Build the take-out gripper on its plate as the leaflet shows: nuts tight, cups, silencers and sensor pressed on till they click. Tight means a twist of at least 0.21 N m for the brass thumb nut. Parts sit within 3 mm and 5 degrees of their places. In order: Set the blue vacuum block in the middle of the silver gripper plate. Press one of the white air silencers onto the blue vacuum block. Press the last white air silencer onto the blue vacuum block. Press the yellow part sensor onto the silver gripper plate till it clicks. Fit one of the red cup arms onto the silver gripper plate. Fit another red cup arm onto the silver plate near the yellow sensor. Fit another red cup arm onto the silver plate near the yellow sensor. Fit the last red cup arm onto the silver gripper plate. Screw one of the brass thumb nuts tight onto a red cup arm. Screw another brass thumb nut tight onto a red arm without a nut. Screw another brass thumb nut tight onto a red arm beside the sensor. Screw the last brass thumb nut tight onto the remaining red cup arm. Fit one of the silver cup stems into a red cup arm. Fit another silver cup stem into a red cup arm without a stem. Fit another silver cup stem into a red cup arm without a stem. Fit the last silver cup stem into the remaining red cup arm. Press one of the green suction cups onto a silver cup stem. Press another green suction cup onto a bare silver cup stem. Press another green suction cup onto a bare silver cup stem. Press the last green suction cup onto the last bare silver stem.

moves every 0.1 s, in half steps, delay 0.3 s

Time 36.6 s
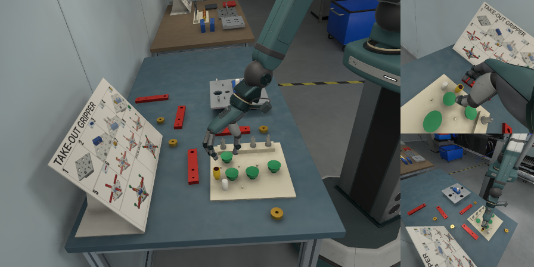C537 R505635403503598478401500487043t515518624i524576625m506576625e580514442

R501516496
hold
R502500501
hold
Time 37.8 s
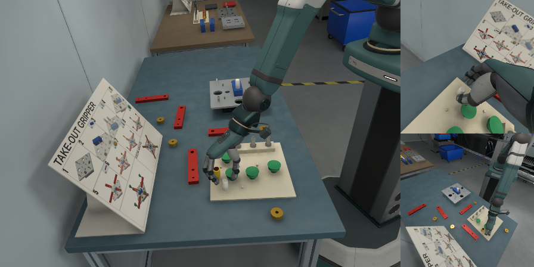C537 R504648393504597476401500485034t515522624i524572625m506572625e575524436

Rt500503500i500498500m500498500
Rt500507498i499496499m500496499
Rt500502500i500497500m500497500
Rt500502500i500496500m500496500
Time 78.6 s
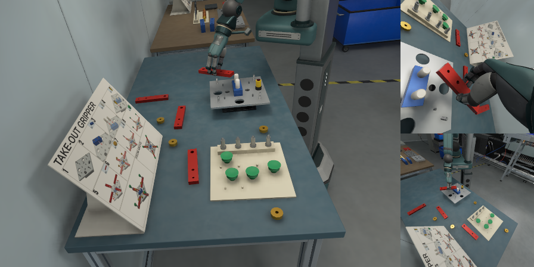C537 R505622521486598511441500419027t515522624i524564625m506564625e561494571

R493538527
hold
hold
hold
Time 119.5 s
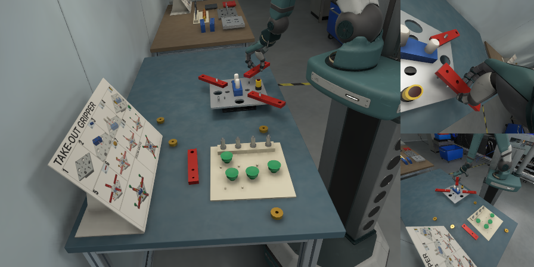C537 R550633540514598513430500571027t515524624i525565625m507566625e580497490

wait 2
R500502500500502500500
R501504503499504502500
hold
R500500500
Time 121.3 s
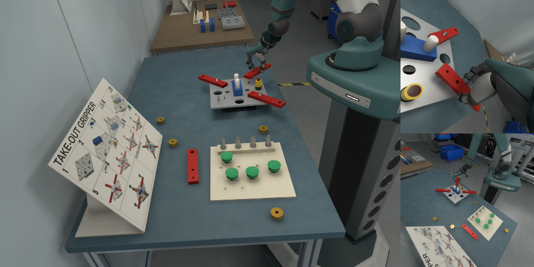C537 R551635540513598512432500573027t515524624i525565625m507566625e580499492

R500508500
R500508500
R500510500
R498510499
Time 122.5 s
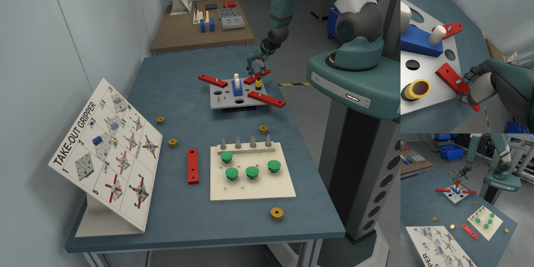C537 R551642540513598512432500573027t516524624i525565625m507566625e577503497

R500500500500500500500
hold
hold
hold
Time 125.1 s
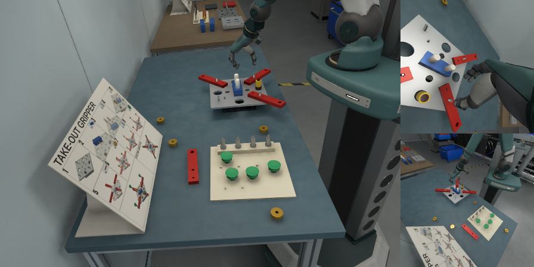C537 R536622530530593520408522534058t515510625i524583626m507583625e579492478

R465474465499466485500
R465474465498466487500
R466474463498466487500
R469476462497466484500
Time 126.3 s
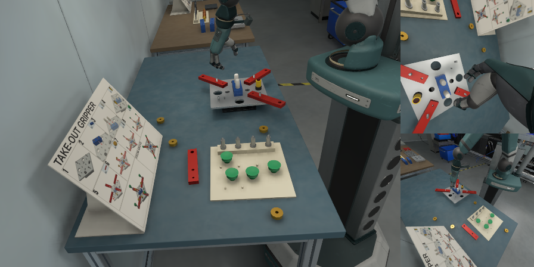C537 R517608509534584543421550464058t515510625i524583626m507583625e576489466

R476500458498466489500
R478500459498466489500
R479500457498464489500
R481500457498464489500
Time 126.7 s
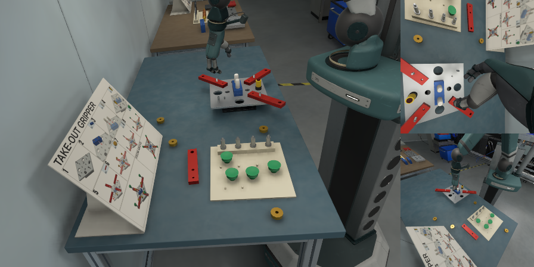C537 R512607501529582550438556445058t515510625i524583626m507583625e573490464

R481500457498464489500
R483500458498466489500
R483502456498466489500
R486500455498464489500
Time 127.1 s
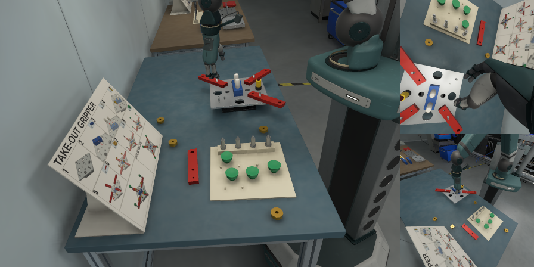C537 R508607493522580556459559431058t515510625i524583626m507583625e569491462

R486500455496464488500
R488500456496464488500
R488500456496466488500
R490500456496466488500
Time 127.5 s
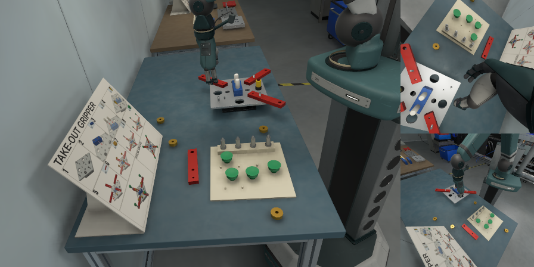C537 R504607484514580559483560422058t515510625i524583626m507583625e565493459

R490500456495464490500
R491500457495464490500
R491500457496466488500
R491500457496466488500
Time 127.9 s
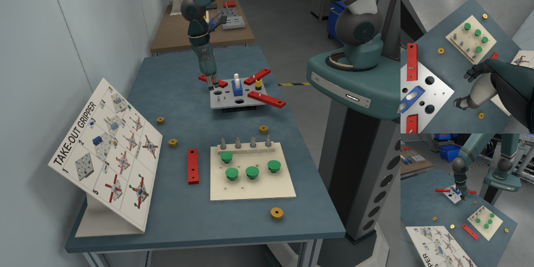C537 R501607474506581559509558419058t515510625i524583626m507583625e562494456

R495502460495468490500
R498502476496478494500
R498500493499492497500
R499500502
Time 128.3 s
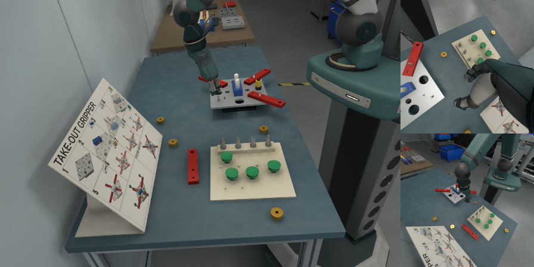C537 R499607464497582557534554423058t515510625i524583626m507583625e559496452

hold
hold
hold
R495504484498486495500
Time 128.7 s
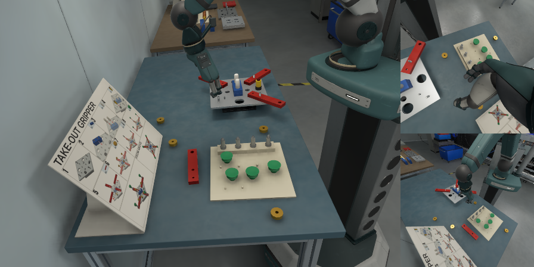C537 R499607462495583556540552425058t515510625i524583626m507583625e557496451

R491508465495472490500
R486514455494466487500
R485518457494464487500
R482524460494464487500
R477530463492466487500
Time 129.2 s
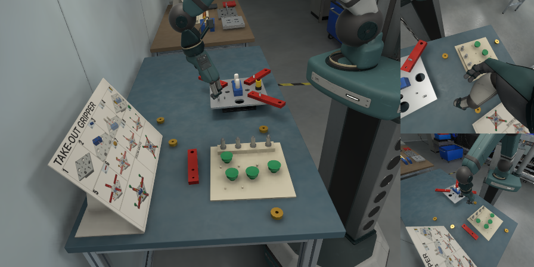C537 R498608459493584554549550428058t515510625i524583626m507583625e555498449

R475536462492466487500
R473538461492466487500
R474538459492468487500
R476540460493468485500
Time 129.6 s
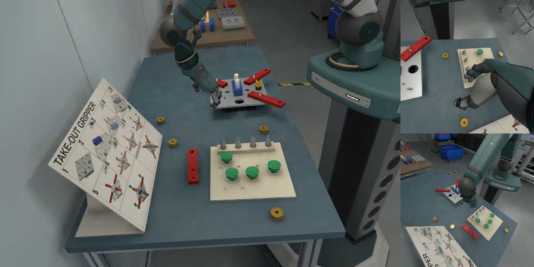C537 R494613450488587547570541441058t515510625i524583626m507583625e548503445

R480540459491466484500
R484540461490466486500
R482540460490468486500
R478542459489468483500
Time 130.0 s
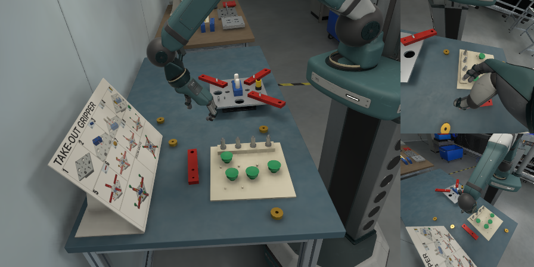C537 R489621441488591539586529458058t515510625i524583626m507583625e539513439

R474544457489468483500
R472544457489468483500
R472542457489470483500
R474546459488472485500
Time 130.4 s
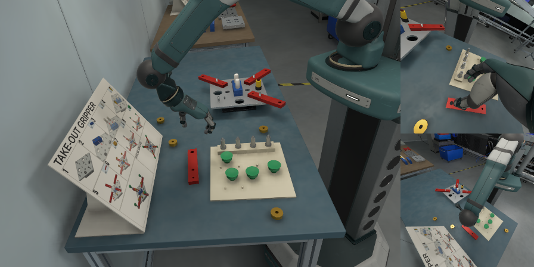C537 R485630432491595529596516478058t515510625i524583626m507583625e532525434

R482560471491480489500
R491566484496488494500
R498546495
hold
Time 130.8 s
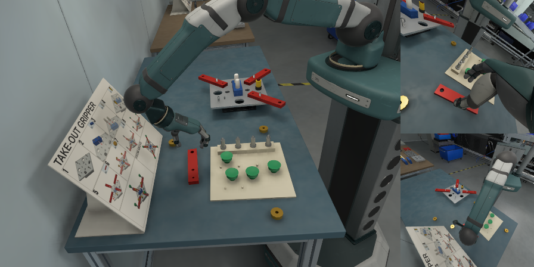C537 R479639422497598520600503499058t515510625i524583626m507583625e526542428

R500500500499500502500
hold
hold
R504518499t500507500i500495500m500495500
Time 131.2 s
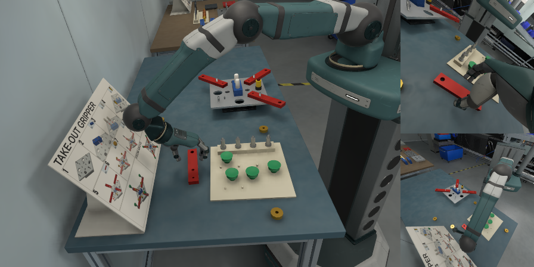C537 R478649420499598517600500504058t515510625i524583626m507583625e523551426

R509534499501498498500
R507538498i500495500m500495500
R502530501500500500500i500499500m500499500
R501518503t500508499i499496499m499496499
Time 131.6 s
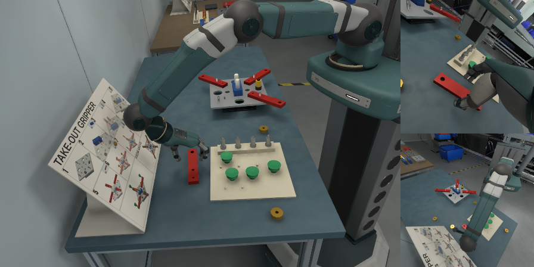C537 R479650420499598517600500504056t515511625i524582626m507582625e523551426

Rt500502500i500498500m500498500
R500500500t500507499i500495499m500495499
Rt500497500i500501500m500501500
hold
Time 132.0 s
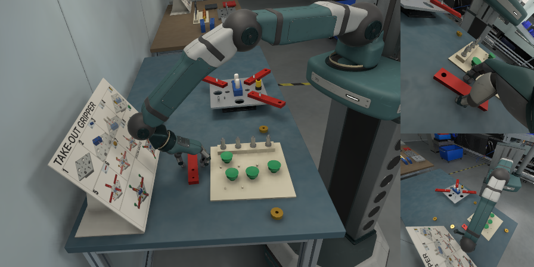C537 R480656420500598517600500504044t515518624i524577625m507578625e523556426

Rm500502501
Rt500504500i500496500m500496500
Rt500504500m500496500
Rt500505500m500495500
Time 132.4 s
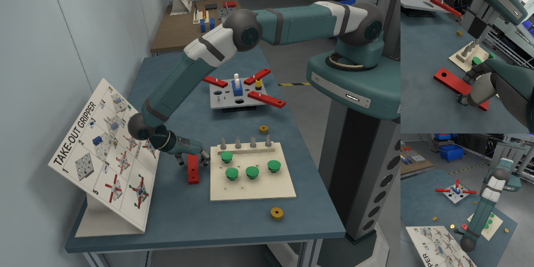C537 R480656420500598517600500505041t515520624i524576625m506576625e523556426

Rt500504500i500496500m500496500
Ri500496500m500496500
Rt500503500m500495500
Rt500498500i500496500
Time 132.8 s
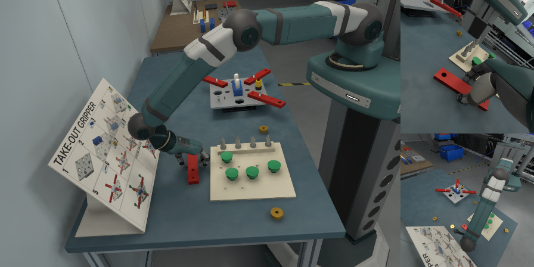C537 R480656420500598517600500505035t515522624i524572625m506572625e523556426

Rt500503500i500499500m500499500
Rt501511497i500497499m500497498
Rt501519495i499495498m500494497
Rt501518495i499493498m500493497
Ri499492498m499491497
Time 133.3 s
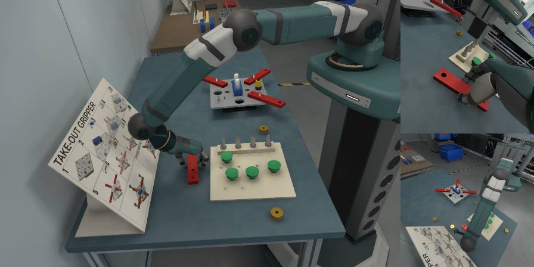C537 R480656420500598517600500505030t515523624i524568625m506568625e523556426

hold
hold
R501466503
R504434506501504503500
R513434519508514509500
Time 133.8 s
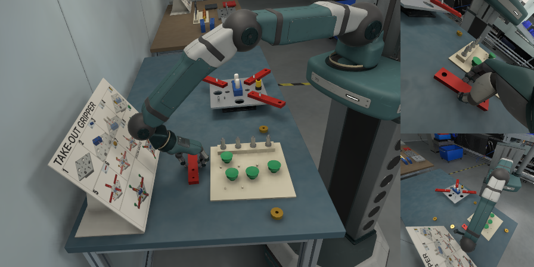C537 R480656420500598517600500505027t515526624i524568625m506568625e523556426

R523454533513524513500
R524470542514530515500
R526476543514532515500
R526480543514532515500
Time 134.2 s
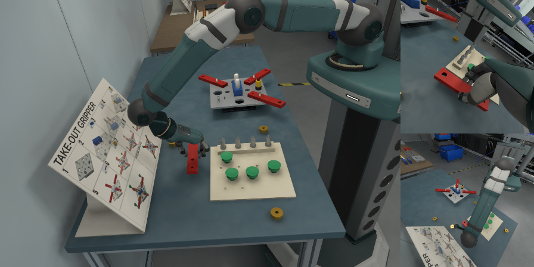C537 R481646423497598521600504498027t515526624i524568625m506568625e525546427

R524482540513532513500
R520482541513532513500
R520482541512532515500
R523480539510532514500
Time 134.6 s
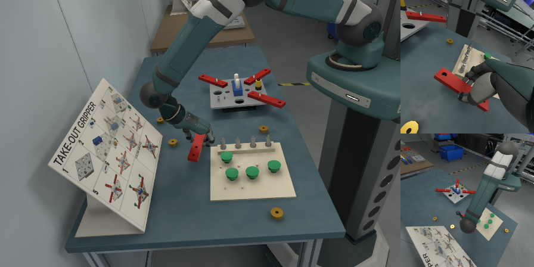C537 R486641432491595531596516476027t515526624i524568625m506568625e528532432

R525480538511532512500
R525482538511534512500
R524484536509532511500
R515488524506520506500
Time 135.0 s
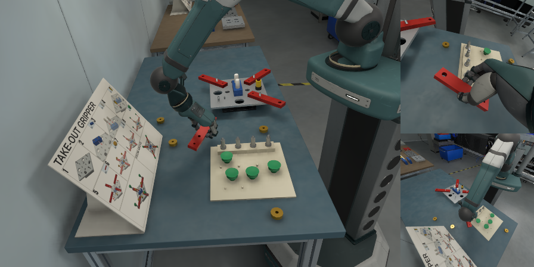C537 R491637441491591541585528457027t515526624i524568625m506568625e532523438

hold
hold
hold
R501500498500500500500
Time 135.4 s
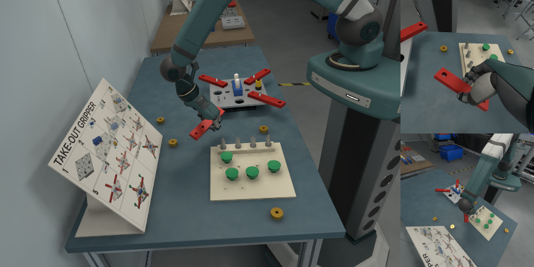C537 R495635447493588547574536444027t515526624i524568625m506568625e537516442

hold
B501500504
B504500516
R500498500 B507500534
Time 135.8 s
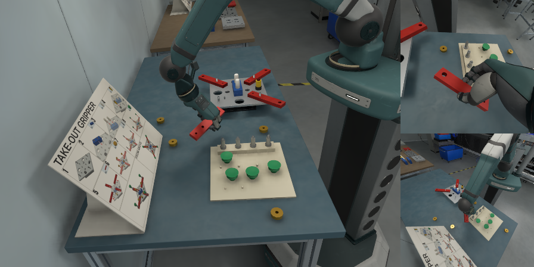C537 R495635447493588547574536444027t515526624i524568625m506568625e536516442

B511501550
R501498496 B514501562
B516501568
R501500496 B515501567
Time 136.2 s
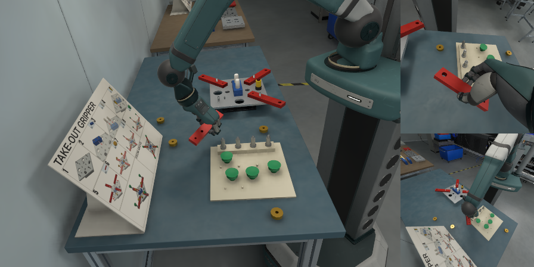C537 R493635439490588547578536448027t515526624i524568625m506568625e536516438

B514501563
B512501553
R499498502 B509500538
B504500520
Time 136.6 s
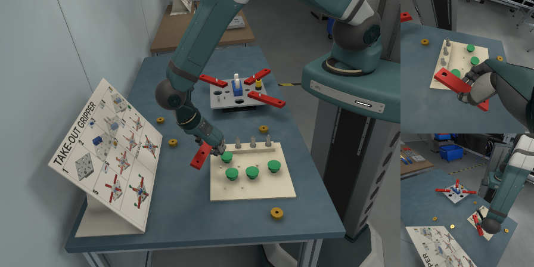C537 R494635411481588544586536464027t515526624i524568625m506568625e535516420

R499498504
hold
hold
hold
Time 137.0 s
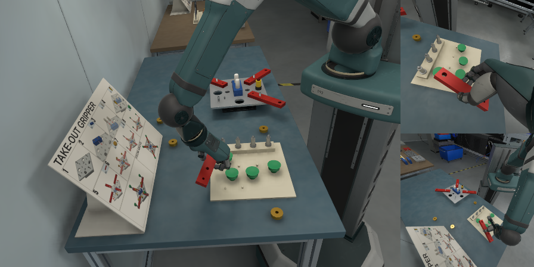C537 R496635398477588542589536473027t515526624i524568625m506568625e537516408

hold
R501498503499502502500
R498498512502514507500
R498496525504526512500
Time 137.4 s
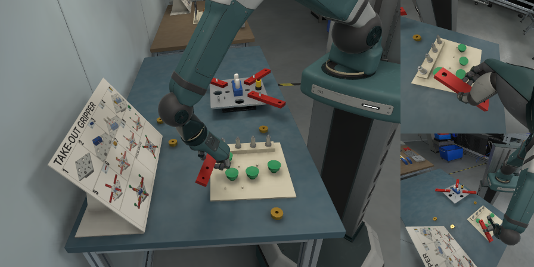C537 R495635399477588542589536473027t515526624i524568625m506568625e537516409

R497496533504534514500
R497496533504534514500
R495496532504534514500
R498496531504536514500
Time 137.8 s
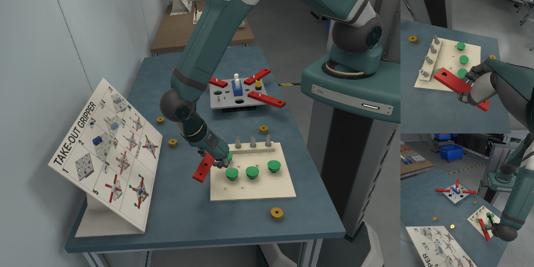C537 R495634402478586546583542462027t515526624i524568625m506568625e537515410

R498494531504536514500
R500494532502536513500
R497494533502534513500
R497496533502534513500
